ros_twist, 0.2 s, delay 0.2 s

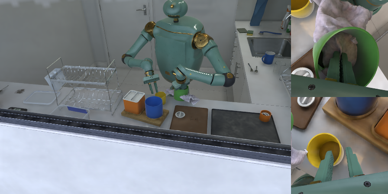R 369 55 93, 24 53 -82, 91 -41 0, 26. L 282 227 117, -26 -17 -95, -92 35 19, 3. Base. Camera 1330 998 994, -55 -60 -57, -70 71 -7

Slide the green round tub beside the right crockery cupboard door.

right_twist: {linear: {x: 0.000, y: 0.000, z: 0.000}, angular: {x: 0.00, y: 0.00, z: 0.00}}
right_gripper: {position: 0.026}
left_twist: {linear: {x: 0.008, y: -0.001, z: -0.003}, angular: {x: -0.06, y: -0.08, z: 0.01}}
left_gripper: {position: 0.000}
cmd_vel: {linear: {x: 0.000, y: 0.000}, angular: {z: 0.00}}
